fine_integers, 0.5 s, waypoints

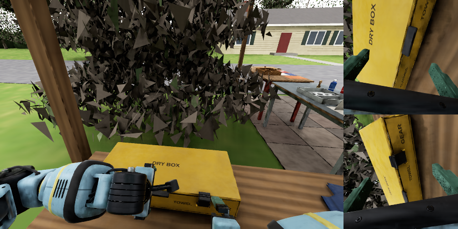R 418 15 177, 76 20 -62, -60 -15 -79, 110. L 451 225 172, 61 16 -77, -75 -19 -63, 110. Base. Head 22 26. Camera 168 34 604, 83 34 -44, 38 -93 0
41768,1468,17683,-18461,14274,-6909,10991,45139,22498,17250,-20045,15603,-5536,10964,0,0,0,3848,4555

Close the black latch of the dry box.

41776,1489,17750,-18437,14263,-6931,10991,43884,23260,22646,-20972,16234,-4634,10964,2,-12,2,3844,4557
